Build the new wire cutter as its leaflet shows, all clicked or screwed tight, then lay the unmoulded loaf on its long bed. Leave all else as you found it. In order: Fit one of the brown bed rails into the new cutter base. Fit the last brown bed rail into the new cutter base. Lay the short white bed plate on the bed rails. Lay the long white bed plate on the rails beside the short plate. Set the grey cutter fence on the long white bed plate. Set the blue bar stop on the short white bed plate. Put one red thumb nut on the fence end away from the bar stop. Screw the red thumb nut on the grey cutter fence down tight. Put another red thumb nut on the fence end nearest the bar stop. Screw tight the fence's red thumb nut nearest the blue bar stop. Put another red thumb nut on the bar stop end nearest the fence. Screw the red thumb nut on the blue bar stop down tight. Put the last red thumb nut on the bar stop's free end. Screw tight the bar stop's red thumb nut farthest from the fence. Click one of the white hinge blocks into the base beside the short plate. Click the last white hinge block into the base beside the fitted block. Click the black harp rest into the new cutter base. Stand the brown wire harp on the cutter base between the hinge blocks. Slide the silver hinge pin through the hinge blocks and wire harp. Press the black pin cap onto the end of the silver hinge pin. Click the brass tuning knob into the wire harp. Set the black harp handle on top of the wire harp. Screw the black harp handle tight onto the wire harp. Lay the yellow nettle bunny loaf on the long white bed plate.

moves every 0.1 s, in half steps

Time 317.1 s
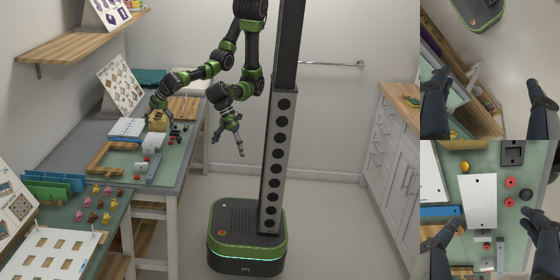C528 R438713689499600500600501496107t500437646i512561647m488561647e514646752 L521699613501600506574504432126t500575645i512426647m488426647e549659696

R465558545498508495500
R470552541
R477540531499506497500
R488522519
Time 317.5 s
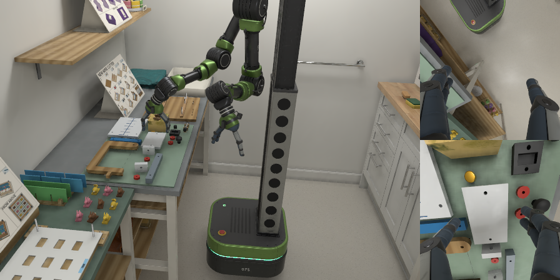C528 R433721695502600499600498492107t500437646i512561647m488561647e510644753 L521699614501600506574504432126t500575645i512426647m488426647e550659696

R495510509
hold
R503500504500500500500
R503498504 L503498504
hold
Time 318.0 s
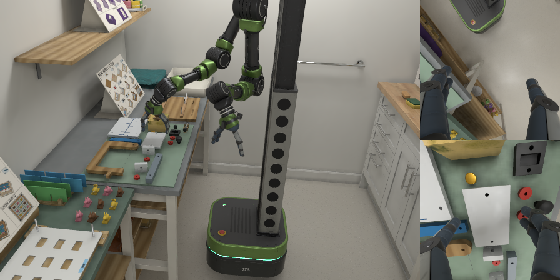C528 R432722696502600499600498492107t500437646i512561647m488561647e509644753 L521699614501600506574504432126t500575645i512426647m488426647e550659696

R501508503
R502526505
R501542507
R502546505
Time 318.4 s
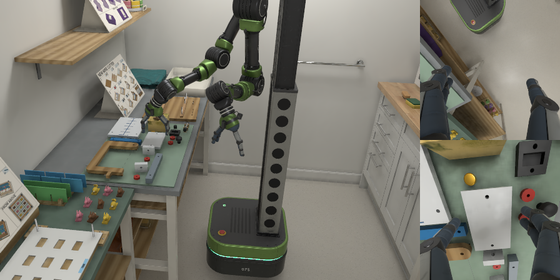C528 R432726697502600499600498492107t500437646i512561647m488561647e508643752 L521699614501600506574504432126t500575645i512426647m488426647e550659696

R501540503
R501530503
R503522504
hold
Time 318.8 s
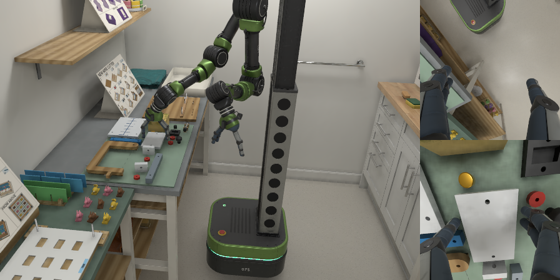C528 R432732697502600499600498491107t500437646i512561647m488561647e506641750 L521699614501600506574504432126t500575645i512426647m488426647e550659696

hold
hold
Rt500504500i500495500m500496500
hold
Rm500496500
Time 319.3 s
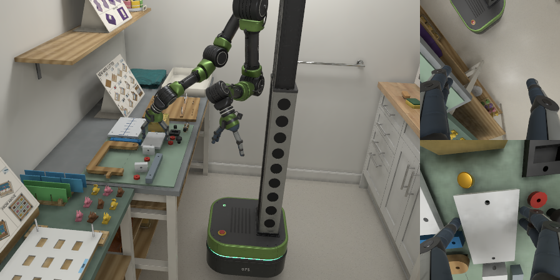C528 R432733697502600499600498492101t500440646i512558647m488558647e506641750 L521699614501600506574504432126t500575645i512426647m488426647e550659696

Rt500504500i500495500m500496500
Ri500495500m500496500
Rt500504500i500495500m500496500
Rt500504500i500495500m500495500
Rt500499500i500501500
Rt500503500i500497500m500498500
Rt500514501i500489501m500491501
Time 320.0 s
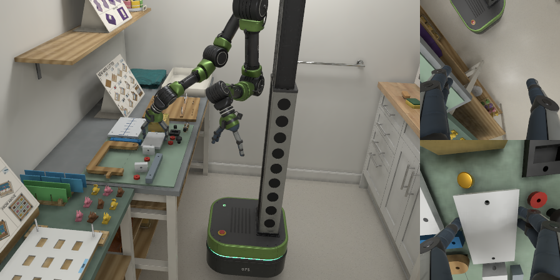C528 R432733697502600499600498492091t500444646i512553647m488553647e506641750 L521699614501600506574504432126t500575645i512426647m488426647e550659696

Rt500525499i500481500m500483500
Rt500527499i500479500m500480500
Rt500527498i500478499m500479499
Ri500477499
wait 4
R502496501
hold
hold
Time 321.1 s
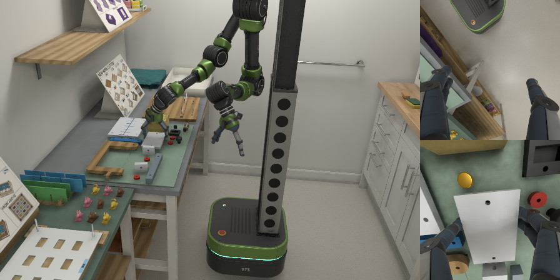C528 R432733697502600499600498491089t500446645i512552647m488552647e506641750 L521699614501600506574504432126t500575645i512426647m488426647e550659696

R502486501
R502472501
R504452502
R503434506499502502500
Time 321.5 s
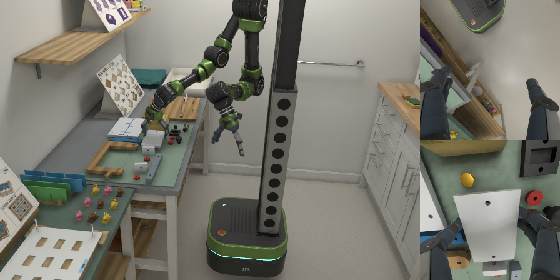C528 R432729697502600499600498491089t500446645i512552647m488552647e507642751 L521699614501600506574504432126t500575645i512426647m488426647e550659696

R506416523500508500500
R507402547500514500500
R512404576500522500500
R516414599500530500500
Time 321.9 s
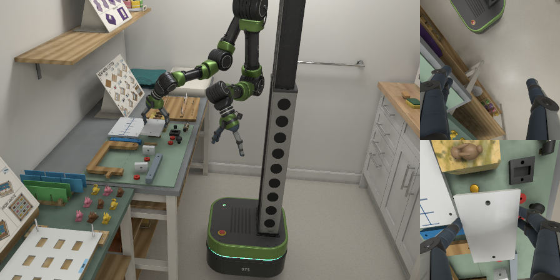C528 R433715703502600499599498485089t500446645i512552647m488552647e513648758 L521699614501600506574504432126t500575645i512426647m488426647e550659696

R520430614500536500500
R520442626500540500500
R520452630503540499500
R521462633503542499500
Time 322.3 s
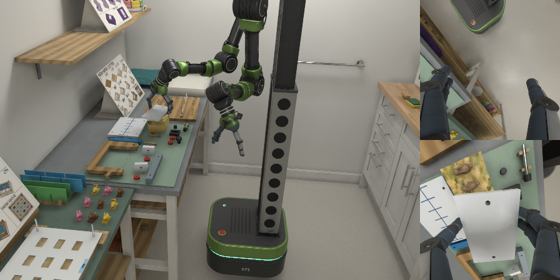C528 R436704722501600499593498464089t500446645i512552647m488552647e521654769 L521699614501600506574504432126t500575645i512426647m488426647e550659696

R520468634501542498500
R521474637500544500500
R521480637500544500500
R521484637502544501500
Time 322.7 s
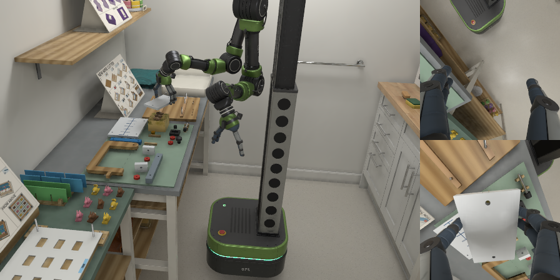C528 R440699745501600498581498442089t500446645i512552647m488552647e527658778 L521699614501600506574504432126t500575645i512426647m488426647e550659696

R521488637503544499500
R521490637503544499500
R521492637502544501500
R521496637500542500500
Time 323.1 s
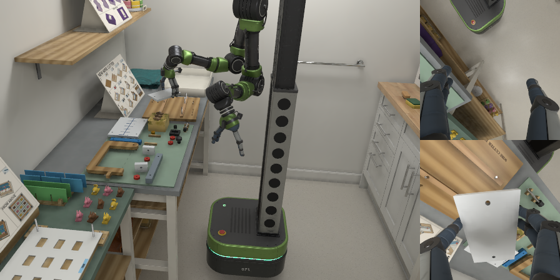C528 R443698768501600498564498423089t500446645i512552647m488552647e533659784 L521699614501600506574504432126t500575645i512426647m488426647e550659696

R521500637500542500500
R521504637503544499500
R522508635503544499500
R522512635502544501500
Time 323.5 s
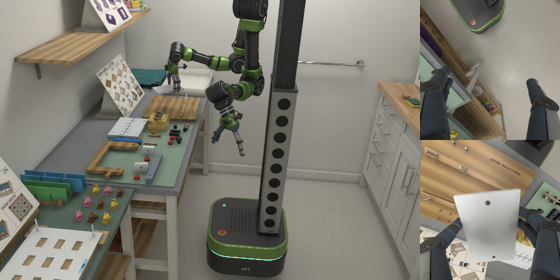C528 R447698791501600498543498410089t500446645i512552647m488552647e537660788 L521699614501600506574504432126t500575645i512426647m488426647e550659696

R522516635502542501500
R520520634502542501500
R521528633502542501500
R521536628502540501500
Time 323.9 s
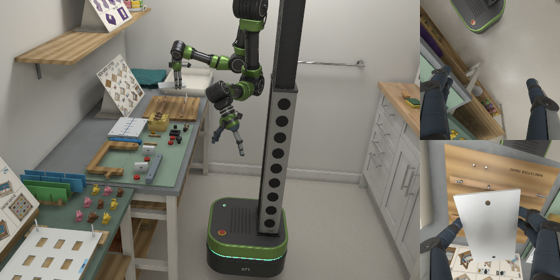C528 R450702813500600498519498402089t500446645i512552647m488552647e538660790 L521699614501600506574504432126t500575645i512426647m488426647e550659696

R520548618502538501500
R516556603503532499500
R511558574503524499500
R508550545502514501500
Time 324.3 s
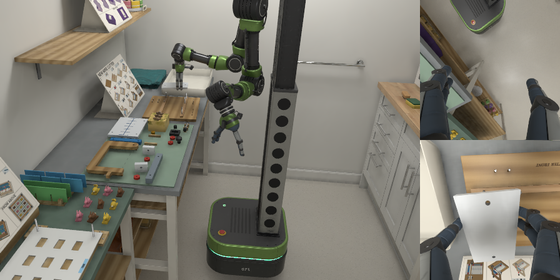C528 R453711831501600498500498400089t500446645i512552647m488552647e536660792 L521699614501600506574504432126t500575645i512426647m488426647e550659696

R506534519
hold
hold
hold
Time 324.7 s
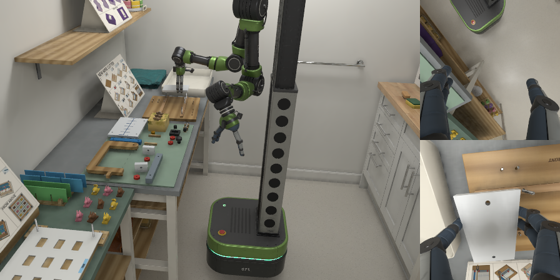C528 R454715834500600499497499400089t500446645i512552647m488552647e536660793 L521699614501600506574504432126t500575645i512426647m488426647e550659696

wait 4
R503498499
hold
hold
R504512497498500504500
R505526496498502508500
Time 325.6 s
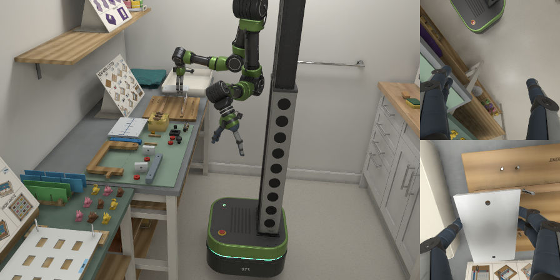C528 R454717833499600498497498400089t500446645i512552647m488552647e536660793 L521699614501600506574504432126t500575645i512426647m488426647e550659696

R506528497498502508500
R504522497
R503516499
R500514500
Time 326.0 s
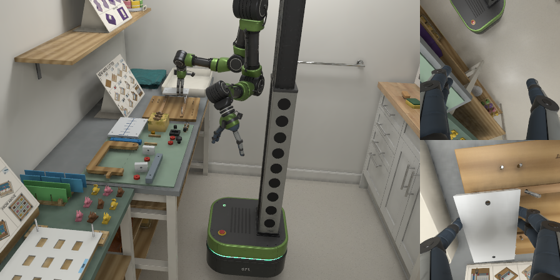C528 R454721833496600498496498400089t500446645i512552647m488552647e538660792 L521699614501600506574504432126t500575645i512426647m488426647e550659696

hold
hold
R503498499
hold
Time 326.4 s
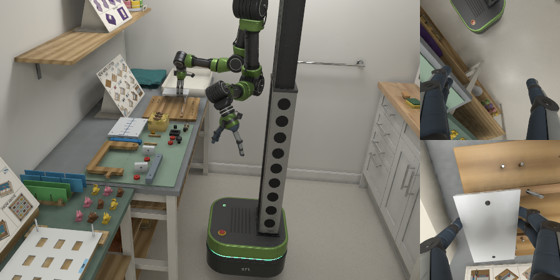C528 R454722833497600498496498400089t500446645i512552647m488552647e538660792 L521699614501600506574504432126t500575645i512426647m488426647e550659696

hold
hold
R502512501499500502500
R502526501
R502536501
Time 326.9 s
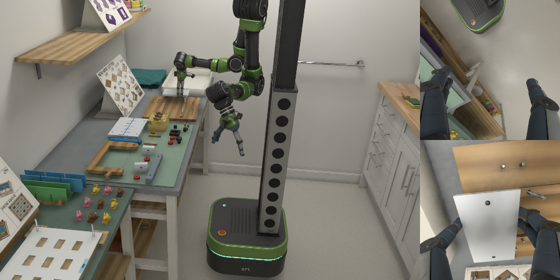C528 R454724833496600498496497400089t500446645i512552647m488552647e538660792 L521699614501600506574504432126t500575645i512426647m488426647e550659696

R502536501
R502530501
R503522499
R503514499
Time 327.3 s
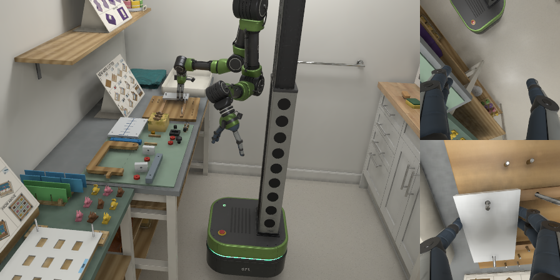C528 R454730833496600497496497400089t500446645i512552647m488552647e537660793 L521699614501600506574504432126t500575645i512426647m488426647e550659696

hold
hold
hold
R503500499500498500500t500513500i500489500m500489500
Rt500500501i500500501m500500501
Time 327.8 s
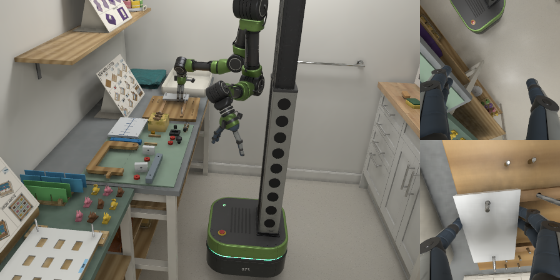C528 R454730833496600497496497400089t500446645i512552647m488552647e537660793 L521699614501600506574504432126t500575645i512426647m488426647e550659696

Rt500499500i500501500m500502500
Rt500498500i500503500m500503500
Rt500497500i500503500m500503500
Ri500503500m500503500
Rm500502500
hold
